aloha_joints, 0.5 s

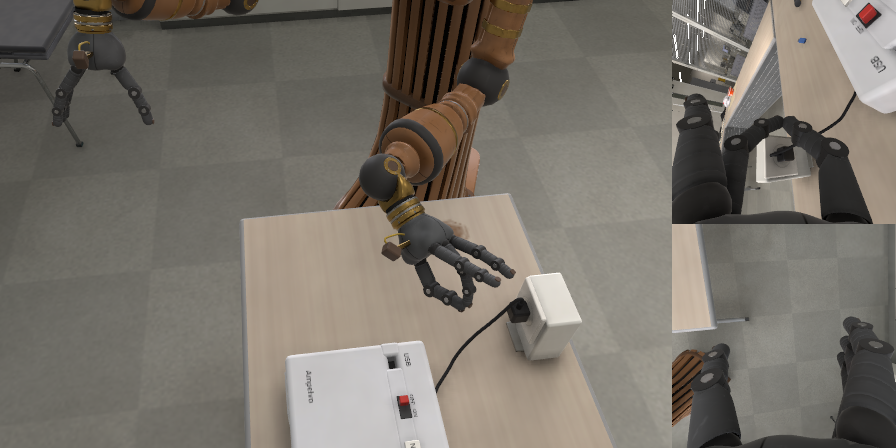R joints 34 7 89 18 -101 49, 685 -244 993, 36 18 -91, 68 -72 13, 126, tips 0 -75 145, 23 74 147, 0 74 147, -23 74 147. L joints 9 0 89 -65 -76 98, 567 438 898, 29 88 -38, 26 -45 -85, 0, tips 0 7 144, 23 -90 140, 0 -7 146, -23 -86 141. Torso joints 809. Camera 1059 573 1678, -49 -38 -78, -61 79 0
[0.153, -0.008, 1.550, -1.140, -1.329, 1.718, 0.00, 0.000, 0.007, 0.144, 0.023, -0.090, 0.140, 0.000, -0.007, 0.146, -0.023, -0.086, 0.141, 0.602, 0.124, 1.547, 0.310, -1.770, 0.854, 1.00, 0.000, -0.075, 0.145, 0.023, 0.074, 0.147, 0.000, 0.074, 0.147, -0.023, 0.074, 0.147, 0.809]

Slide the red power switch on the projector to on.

[0.318, 0.051, 1.491, -0.816, -1.455, 1.842, 0.00, 0.000, 0.005, 0.143, 0.023, -0.091, 0.138, 0.000, -0.003, 0.144, -0.023, -0.090, 0.139, 0.602, 0.124, 1.547, 0.309, -1.771, 0.854, 1.00, 0.000, -0.075, 0.145, 0.023, 0.074, 0.147, 0.000, 0.074, 0.147, -0.023, 0.074, 0.147, 0.809]
